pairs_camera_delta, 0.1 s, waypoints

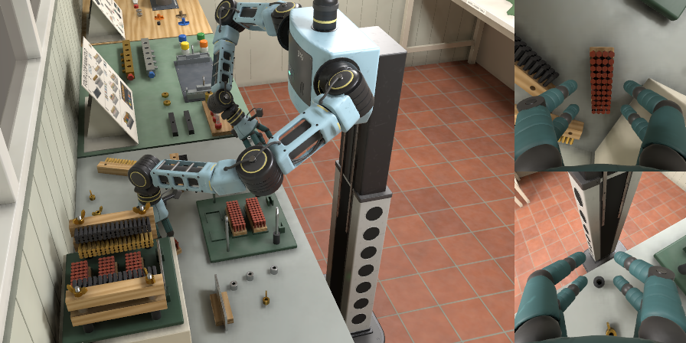R 32 -76 1853, 69 68 25, -28 57 -78, 34, tips 19 -25 131, 19 25 131, -19 26 131, -19 -26 131. L -275 179 1518, 1 81 59, 62 46 -64, 57, tips 19 37 131, 19 -36 131, -19 -37 131, -19 37 131. Base. Camera 1115, -1 -81 -59

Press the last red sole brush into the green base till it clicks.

R: position x=+0 y=+1 z=+0 grip=-1 thumb thumb_x=+0 thumb_y=+0 thumb_z=+0 index index_x=+0 index_y=+0 index_z=+0 middle middle_x=+0 middle_y=+1 middle_z=+0 ring ring_x=+0 ring_y=+0 ring_z=+0 | L: position x=-1 y=+0 z=+0 rotation rx=+0.6 ry=+0.2 rz=-0.5 grip=+1 thumb thumb_x=+0 thumb_y=+0 thumb_z=+0 index index_x=+0 index_y=+0 index_z=+0 middle middle_x=+0 middle_y=+0 middle_z=-1 ring ring_x=+0 ring_y=+0 ring_z=+0
